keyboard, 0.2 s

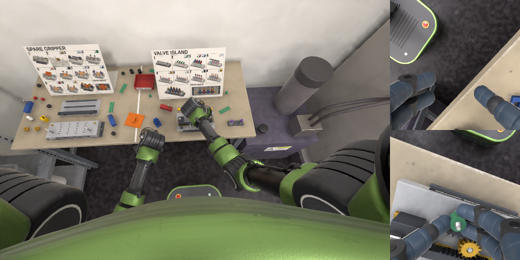R 40 885 418, -3 100 -2, -88 -3 -47, 6, tips 0 -12 145, 12 10 146, -12 12 147. L -203 839 275, 0 100 0, -60 0 80, 42, tips 0 30 145, 12 -29 146, -12 -29 146. Base. Head -4 67. Camera 965, 0 92 39, 100 0 0

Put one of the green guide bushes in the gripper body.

R> a2 s2 l1 x6 thumb 0 3 -2 index 0 -2 -1 middle 0 -3 -2
